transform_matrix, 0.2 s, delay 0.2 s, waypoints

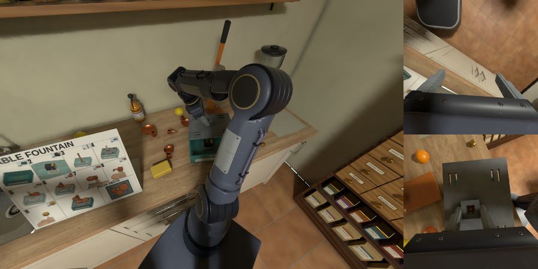R 285 -468 202, -33 -30 -90, -68 73 1, 38. L 392 398 213, 0 0 -100, 0 100 0, 110. Base. Head -54 48. Camera 18 -64 639, 39 -54 -74, -81 -59 0
right matrix: -0.656 -0.678 -0.331 0.285 -0.610 0.735 -0.297 -0.468 0.445 0.008 -0.896 0.202; gripper: 0.038
left matrix: -1.000 0.000 -0.002 0.392 0.000 1.000 0.000 0.398 0.002 0.000 -1.000 0.213; gripper: 0.110
base: 0.000 0.000 0.000
head: -0.942 0.837

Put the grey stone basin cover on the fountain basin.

right matrix: -0.667 -0.668 -0.329 0.285 -0.604 0.744 -0.286 -0.467 0.436 0.008 -0.900 0.187; gripper: 0.001
left matrix: -1.000 0.000 -0.001 0.392 0.000 1.000 0.000 0.399 0.001 0.000 -1.000 0.213
base: 0.000 0.000 0.001
